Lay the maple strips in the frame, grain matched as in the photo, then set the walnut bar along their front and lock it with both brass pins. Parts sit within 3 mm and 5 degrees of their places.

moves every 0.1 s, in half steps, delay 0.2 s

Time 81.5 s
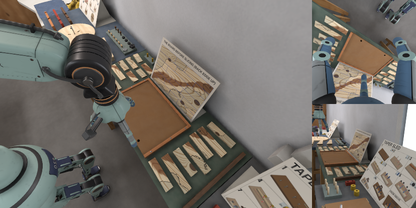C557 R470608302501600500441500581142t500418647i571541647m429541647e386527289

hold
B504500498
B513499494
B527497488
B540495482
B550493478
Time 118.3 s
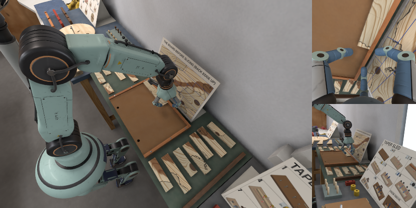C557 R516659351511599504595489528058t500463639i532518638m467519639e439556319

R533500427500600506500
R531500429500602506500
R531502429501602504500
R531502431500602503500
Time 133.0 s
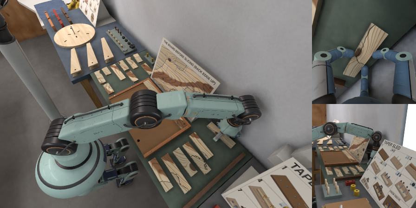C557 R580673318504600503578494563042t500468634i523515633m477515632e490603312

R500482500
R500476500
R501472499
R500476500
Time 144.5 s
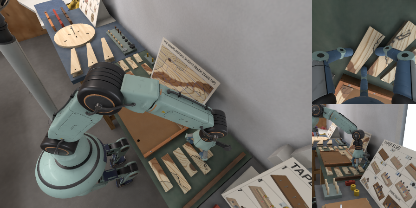C557 R549672303506600503415507448058t500463638i532518639m468519639e467572308

Ri499501500
hold
R500504500t500502498i494498494m505497494
R500506500t500509496i499500500m501499500
R500508500t500504499i496498499m504498499
R500508500t500504498i495497499m505497499
R500510500
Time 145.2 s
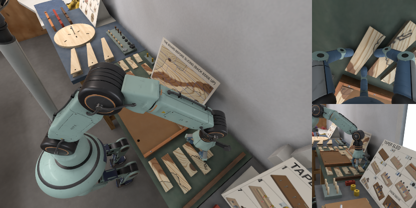C557 R549672303506600503415506448051t500468636i529517636m471517636e468572308

R500510500
R500508500t500504498i498498499
Rt500505497i498498499m502498499
hold
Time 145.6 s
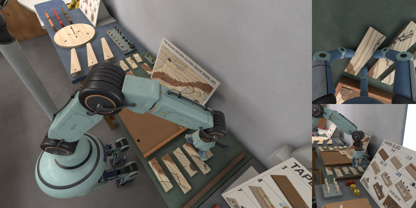C557 R549673303506600502415506448046t500467636i526516635m474516634e468572308

R500504500t500506495i497497496m503497496
R500502500
R500498500
R500490500t500505498i496497498m503497498
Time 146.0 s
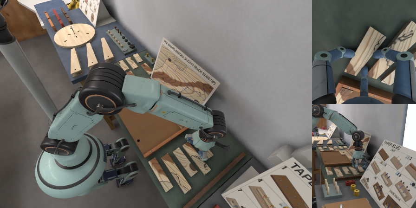C557 R549673303506600502415506448045t500468633i526516633m475516633e468572308

R500482500
R500476500
R500474500
R500476500
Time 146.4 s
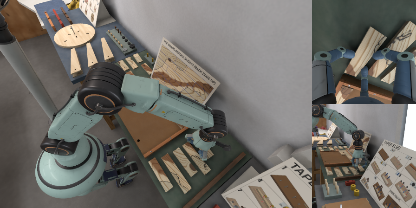C557 R549670303506600503415507448044t500468633i524516632m476516632e466571308

R500484500
Ri499496499m502496499
hold
hold
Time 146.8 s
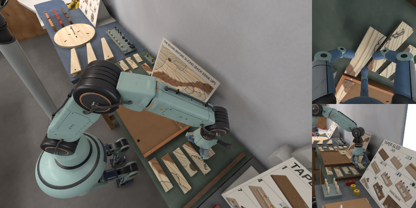C557 R549666303506600503415507448044t500468633i524516632m476516632e465570308

R497488503
R490474510500496500500
R468472528500480500500
R448478544501460501500
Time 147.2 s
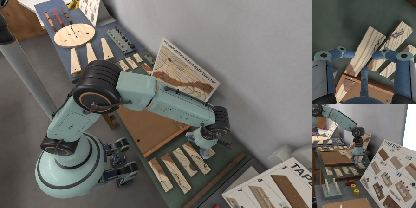C557 R549665303506600503415507448044t500468633i524516632m476516632e464569309

R447484545501432501500
R455494537500410500500
R462500533500398500500
R467500535500398500500i500496499m501495499
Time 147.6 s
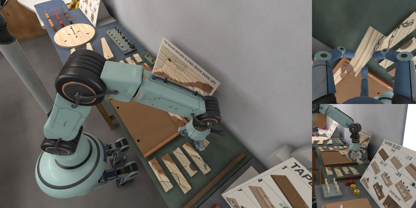C557 R539660312505600505442507419044t500468633i524516632m476516632e455563311

R468500533500396500500
R467500535500398500500
R467500537500396500500
R467500537500396500500
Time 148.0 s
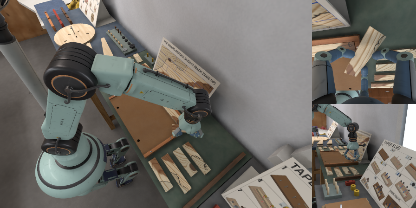C557 R531661319501600506514506401044t500468633i524515632m476516632e451561313

R467500537500396500500
R464500540501396501500
R464500543501396501500
R462500541500396500500
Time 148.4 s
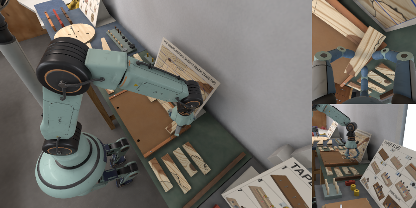C557 R524661327498600504579504439044t500468633i524515632m476516632e447559316

R461500543501398499500
R458500546503400500500
R449502551501408501500
R443508554501424501500
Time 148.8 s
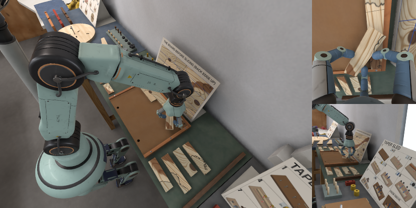C557 R515661337496600502599504512044t500468633i524515632m476515632e442557318

R451518544501456501500
R467524529
R484520515500498500500
R496514504t500506497i501496500m500495499
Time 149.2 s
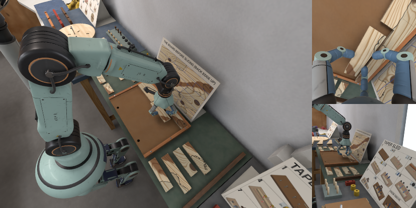C557 R505663347495600500583504555044t500468633i524515632m476515632e439556319

R500512500
R500510500
R499510501
R497510503
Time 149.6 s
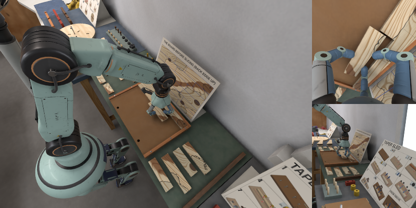C557 R503667348495600500583504555044t500468633i525515632m476515632e439556319

R497508506t500505499i497497498m503497498
R496502507
R497502506
hold
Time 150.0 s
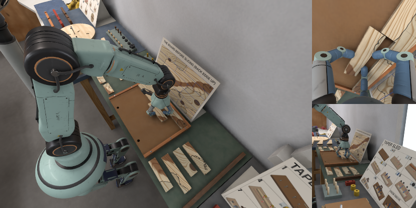C557 R503668349495600500583504555044t500468633i524515632m476515632e440557320

hold
R499502501
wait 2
R499500501t500503499i500498500m501499500
R499498501501500499500t500499500i500500501m500499500
R499494501503500497500t500498503i502501500m498501500
